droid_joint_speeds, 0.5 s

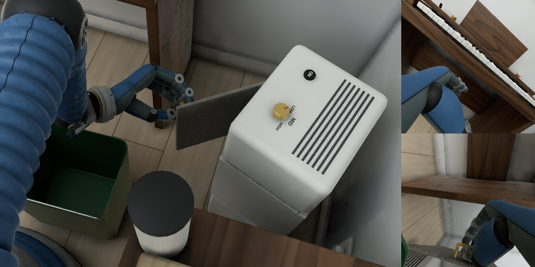R joints 85 -11 9 80 56 72 -81, 683 -327 374, 9 -86 -50, 99 11 0, 0, tips 28 61 196, 36 91 200, 7 83 199, -22 81 194. L joints 105 22 2 122 -44 80 61, 600 180 613, 36 -87 -33, -92 -39 5, 154, tips 26 17 196, 37 -167 198, 7 -168 200, -22 -169 194. Torso joints 21. Camera 131 -488 1441, 42 7 -90, 29 -96 6

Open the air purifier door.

[0.00, 0.00, 0.00, -0.01, 0.00, 0.00, -0.01, 1.00, -0.002, -0.022, 0.009, 0.002, 0.019, 0.008, -0.001, 0.007, 0.004, 0.000, 0.000, 0.000, 0.00, 0.00, 0.00, 0.00, 0.00, 0.00, 0.00, 0.00, 0.000, 0.000, 0.000, 0.000, 0.000, 0.000, 0.000, 0.000, 0.000, 0.000, 0.000, 0.000, 0.000]
